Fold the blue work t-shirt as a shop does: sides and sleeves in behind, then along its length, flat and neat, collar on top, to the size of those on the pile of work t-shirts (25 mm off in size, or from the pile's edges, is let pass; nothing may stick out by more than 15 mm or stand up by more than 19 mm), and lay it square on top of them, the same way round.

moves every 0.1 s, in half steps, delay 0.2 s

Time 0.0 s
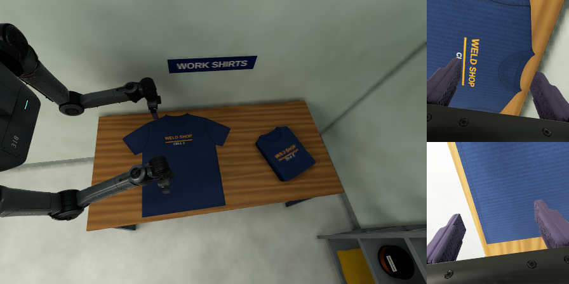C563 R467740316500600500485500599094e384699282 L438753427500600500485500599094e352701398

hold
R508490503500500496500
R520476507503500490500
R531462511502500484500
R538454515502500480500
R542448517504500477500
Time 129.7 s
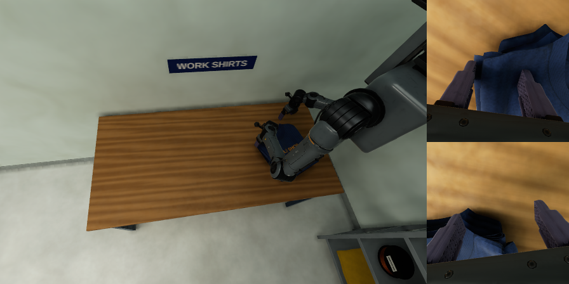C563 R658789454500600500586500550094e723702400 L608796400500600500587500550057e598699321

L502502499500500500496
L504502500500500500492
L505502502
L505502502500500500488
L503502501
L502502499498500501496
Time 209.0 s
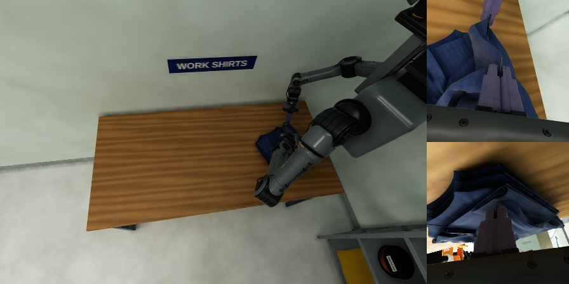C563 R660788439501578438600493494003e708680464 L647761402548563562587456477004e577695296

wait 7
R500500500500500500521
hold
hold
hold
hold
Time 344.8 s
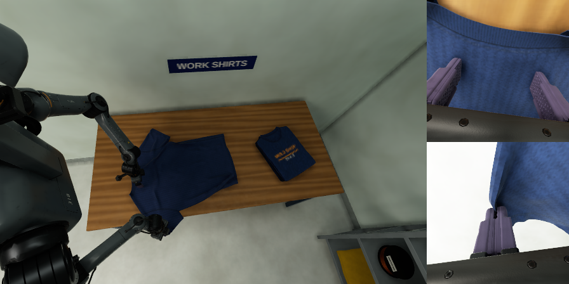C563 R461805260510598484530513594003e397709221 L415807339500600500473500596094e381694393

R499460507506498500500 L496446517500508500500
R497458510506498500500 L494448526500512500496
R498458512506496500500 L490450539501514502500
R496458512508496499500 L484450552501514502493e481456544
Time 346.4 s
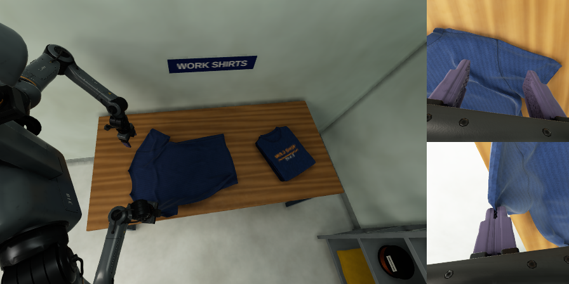C563 R454771284516599503503497600003e430708204 L404770389500600500526500596069e352655421

R485480558505478502500 L498482564500528500500
R484484556503478503500 L499484561500526500500
R487486557505478502500 L500486558500526500500
R485490558505480502500 L501488556500524500496
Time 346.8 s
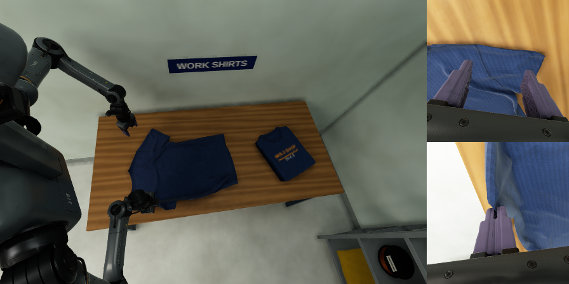C563 R451767296514599508488494599003e436710210 L403765403500600500546500589066e347650422

R484496556503480503500 L501492549500522500500
R489498552503480503500 L502494542502518499500
R491498532 L502496525502510499500
R496500510500496500500e493500494 L499500509500504500500
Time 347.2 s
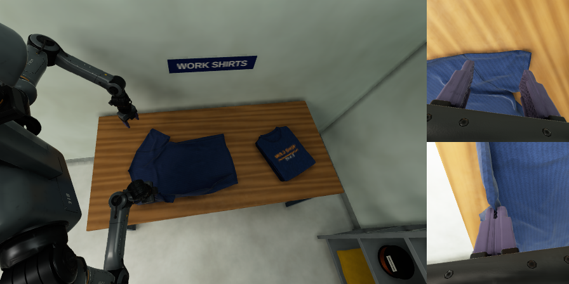C563 R448765309510599513473490596003e431713219 L403763414500600500560500580062e346647423

Re494496479
hold
Re487498484
hold
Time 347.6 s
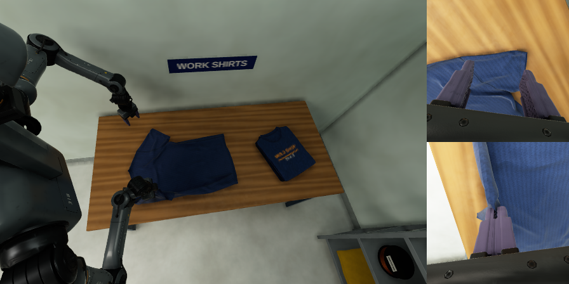C563 R448765310510599513471490595003e430712217 L403763415500600500562500579062e346647423

R501500502502498499500e490498491 L500500500500500500503
R493502525503492501500e481504512 L502498514500506500500
R487508547501484502500e482508535 L502498527500512500500
R487512557502482504500 L502498521
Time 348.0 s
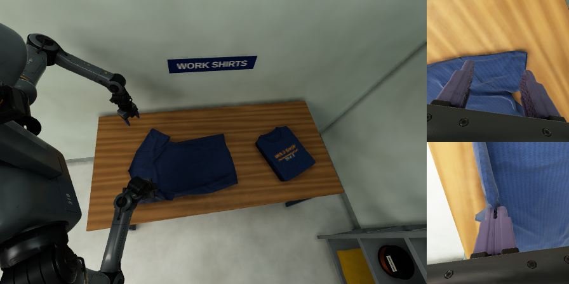C563 R447766312510599514469490594003e427712217 L403763417500600500563500578062e346647423

R489514557502482504500 L501500508500502500495
R484516552502482504500
R486516551503482501500
R489516548503484501500 L500500500500500500505
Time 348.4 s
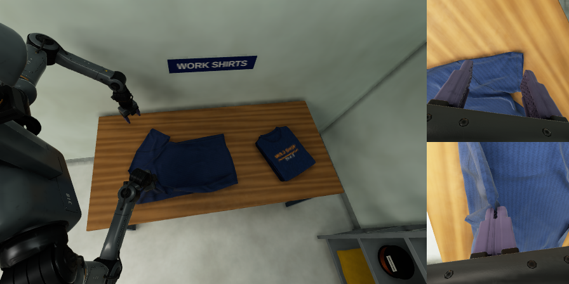C563 R444769324505599515456488589003e423714228 L404763419500600500566500575065e346647423

R490518543501484502500
R489520541499486503500
R490524539498486501500
R491526536498488501500
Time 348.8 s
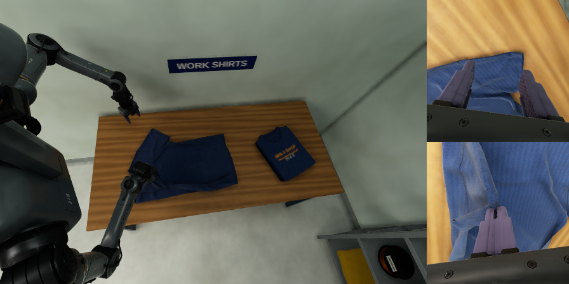C563 R441773334502599516446487583003e421714237 L404763419500600500566500575060e346647423

R491528532498488501500
R491528532498490501500
R492528529498490501500
R494528526501490502500
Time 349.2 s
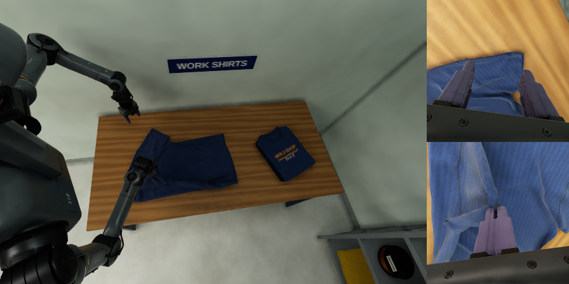C563 R439779341500599514439489579003e421714246 L404763419500600500566500575060e346647423

R495528524501490502500
R495528519498492501500
R496524517498494501500
R496512512500496500500
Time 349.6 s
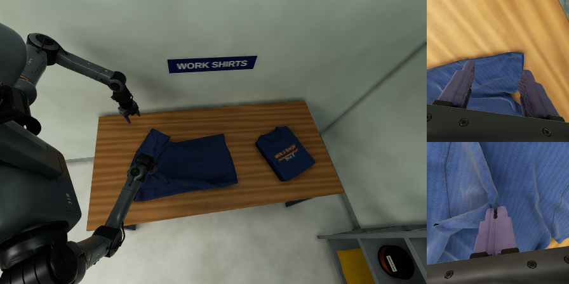C563 R438786347498599513434489574003e421713253 L404763419500600500566500575060e346647423

hold
hold
hold
hold
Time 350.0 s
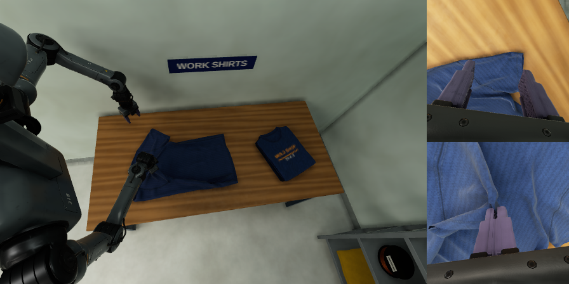C563 R438787348498599513433489573003e421712255 L404763419500600500566500575060e346647423

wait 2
Re513502495
Re527502493
Re533502495
Re534500499
Re533498502
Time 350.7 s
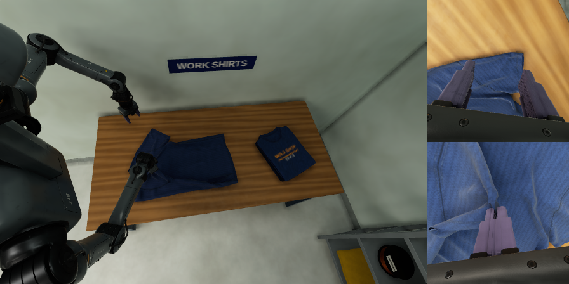C563 R438787348498599513433489573003e426713254 L404763419500600500566500575060e346647423

Re534496503
Re537494506
Re539492510
R499504503501498502500e531492513
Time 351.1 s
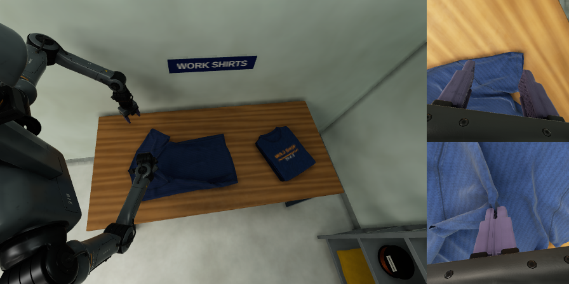C563 R438787348498599513433489573003e434712254 L404763419500600500566500575060e346647423

R499514507
R497522510502496499500
R496526510
R498530512503496497500
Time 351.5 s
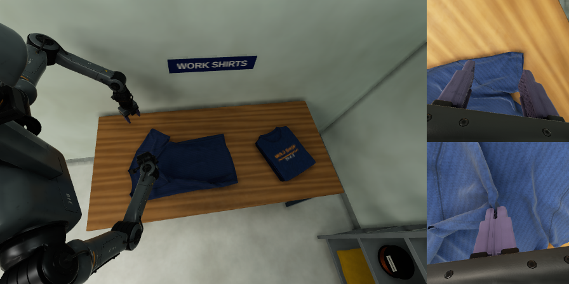C563 R438790349498599514432488573003e439710257 L404763419500600500566500575060e346647423

R498534512504494498500
R498536512504494498500
R497536510504494498500
R497536508504496498500
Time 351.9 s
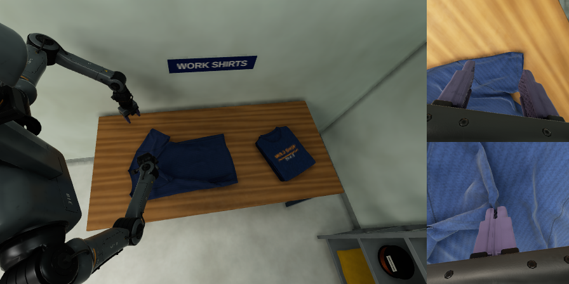C563 R437797351499599515429488570003e440709261 L404763419500600500566500575060e346647423

R499534507504496500500
R498530505
R499526503502498499500
R499518503502498499500
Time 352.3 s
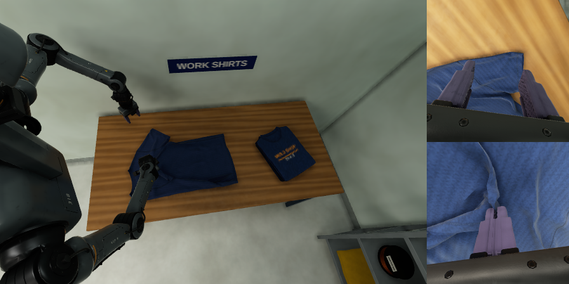C563 R437805353498598518427487567003e440707266 L404763419500600500566500575060e346647423

hold
hold
hold
hold
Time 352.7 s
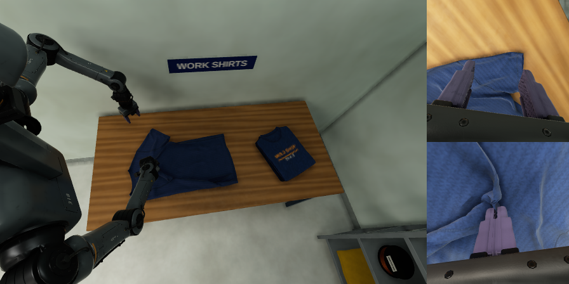C563 R436808354499598519427486567003e440707267 L404763419500600500566500575060e346647423

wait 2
R500500504502500499500
R497500510504500500500
R496498512506500500500e506498504
R497498510504500500518e508496503
R498498505503500501500e505498502
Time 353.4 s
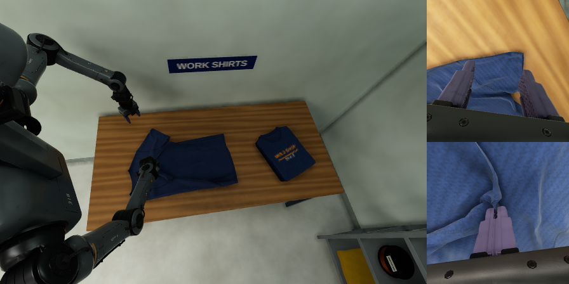C563 R436808355499598521427485566003e440706267 L404763419500600500566500575060e346647423

hold
hold
R502500499500500500511
hold
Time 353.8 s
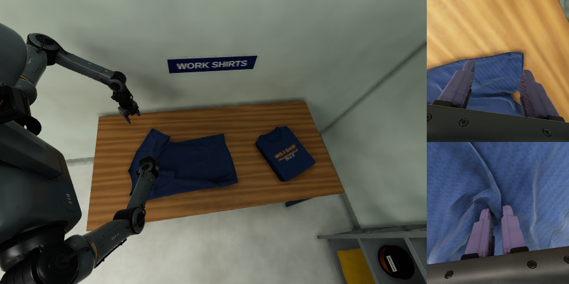C563 R435807356498597523427483566021e441706268 L404763419500600500566500575060e346647423

hold
hold
R501498502
R500488504
R500476504
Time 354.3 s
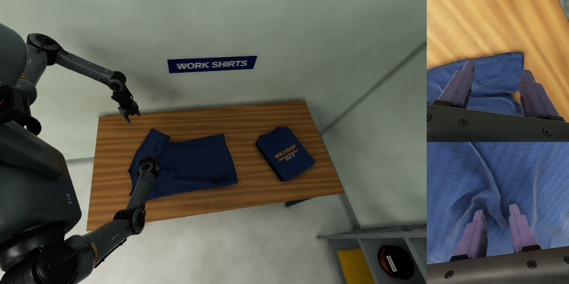C563 R436807356498597523427484566032e441706268 L404763419500600500566500575060e346647423

R502470504
R502466504
R505466502
R510470498497500499500
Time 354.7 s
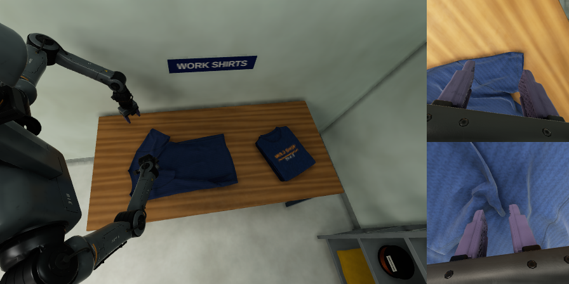C563 R436801357499597523427483566032e442707265 L404763419500600500566500575060e346647423

R518474497496500500500
R524474496496500500500
R531478492496500500500
R532484489496500500500
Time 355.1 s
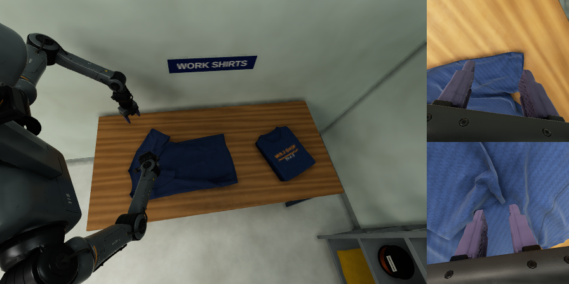C563 R440794356499598520427485567032e443707263 L404763419500600500566500575060e346647423

R530490488
R527492491498500501500
R515496494
hold
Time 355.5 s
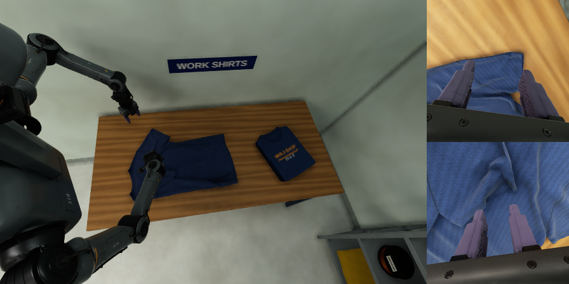C563 R446792354499598518427487567032e445707261 L404763419500600500566500575060e346647423

hold
hold
hold
R495504493498506501492
R488508486499514503482
